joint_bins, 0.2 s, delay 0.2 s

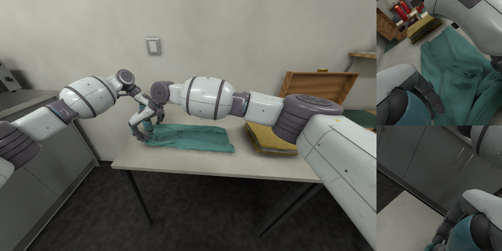R joints 123 14 -88 86 100 -57 -22, 715 236 47, 0 0 -100, -2 100 0, 0, tips 21 53 151, 28 70 154, 6 66 152. L joints 112 42 -67 70 109 -83 -65, 860 237 48, 0 0 -100, 1 100 0, 32, tips 21 -32 153, 30 -84 155, 5 -84 155. Torso joints 277. Base. Head 3 35. Camera 267 5 443, 82 4 -57, 5 -100 0

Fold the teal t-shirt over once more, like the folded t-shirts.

128 128 128 128 128 128 128 0 128 128 128 128 128 128 128 128 128 128 128 128 128 128 127 128 69 128 128 128 128 128 128 128 128 128 128 128 128 128 128 128
